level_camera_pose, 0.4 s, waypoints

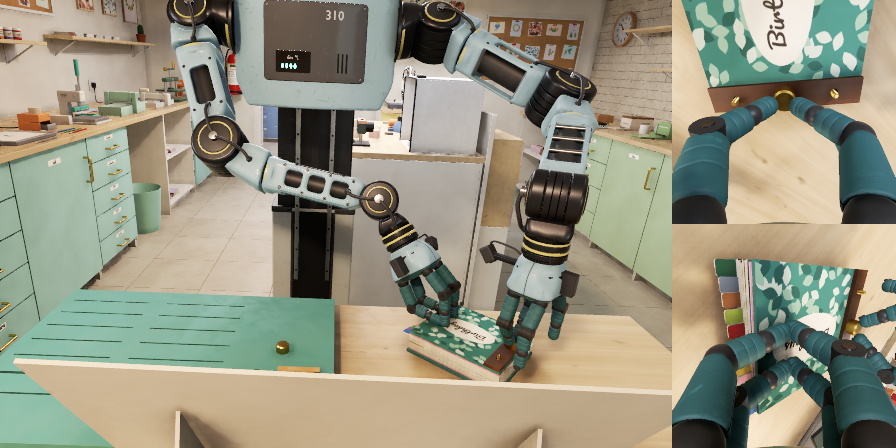R 198 394 678, 51 77 -39, 61 -64 -47, 0, tips 18 0 127, 19 7 132, -19 8 133, -19 1 128. L 297 375 584, 0 100 0, 73 0 68, 8, tips 18 12 131, 19 -13 131, -19 -56 131, -19 56 131. Base. Camera 441, 1 33 94, 100 -4 0
R549599419551577461561436453000t500500500i500500500m500500500r500500500 L574594396500600500573500568008t500500500i500500500m500500500r500500500 B500500500

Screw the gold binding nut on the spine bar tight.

Rt500516490i500464473m500462472r500527480 L574595396t501502502i500501501
